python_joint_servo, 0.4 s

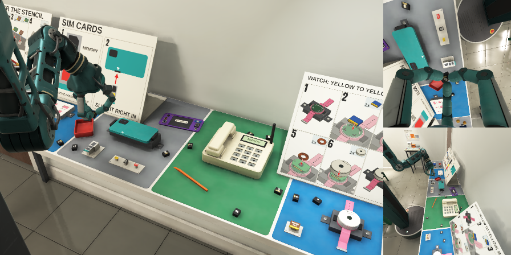R joints -18 6 105 -39 -98 -114, 428 39 151, 0 0 -100, -52 85 0, 14, tips 0 -17 137, 10 6 136, -14 8 137. Torso joints 841. Base. Camera -323 -387 734, 78 15 -61, 19 -98 0
arm.servo_j([-0.308, 0.106, 1.834, -0.681, -1.707, -1.986])
arm.gripper.move(0.014)
arm.move_thumb(0.000, -0.017, 0.137)
arm.move_index(0.010, 0.006, 0.136)
arm.move_middle(-0.014, 0.008, 0.137)
torso.move(0.841)
base.move(0.000, 0.000, 0.000)

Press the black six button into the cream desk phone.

arm.servo_j([-0.302, 0.109, 1.829, -0.678, -1.702, -1.989])
arm.gripper.move(0.000)
arm.move_thumb(0.000, -0.010, 0.132)
arm.move_index(0.009, 0.004, 0.135)
arm.move_middle(-0.006, -0.001, 0.130)
base.move(0.034, -0.002, -0.130)
